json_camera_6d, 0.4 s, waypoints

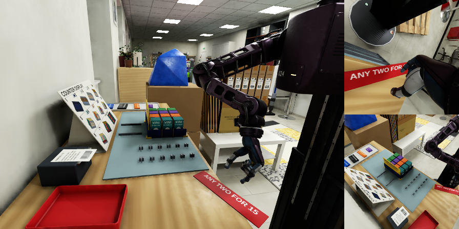R 191 176 493, -69 73 1, 72 68 -15, 31, tips 13 9 104, 13 68 105, 5 37 61, -9 34 55, -18 33 49. Base. Camera 386, 4 -95 -30
{"arm": {"position": [0.191, 0.176, 0.493], "rotation": [0.110, 0.097, 0.989, 0.717, 0.681, -0.146], "gripper": 0.031, "thumb": [0.013, 0.009, 0.104], "index": [0.013, 0.068, 0.105], "middle": [0.005, 0.037, 0.061], "ring": [-0.009, 0.034, 0.055], "little": [-0.018, 0.033, 0.049]}, "base": [0.000, 0.000, 0.000]}

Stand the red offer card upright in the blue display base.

{"arm": {"position": [0.206, 0.177, 0.509], "rotation": [-0.225, 0.067, 0.972, 0.565, 0.822, 0.074], "gripper": 0.021, "thumb": [0.013, 0.016, 0.104], "index": [0.013, 0.060, 0.105], "middle": [0.005, 0.037, 0.061], "ring": [-0.008, 0.034, 0.054], "little": [-0.018, 0.033, 0.050]}, "base": [0.000, 0.000, 0.000]}
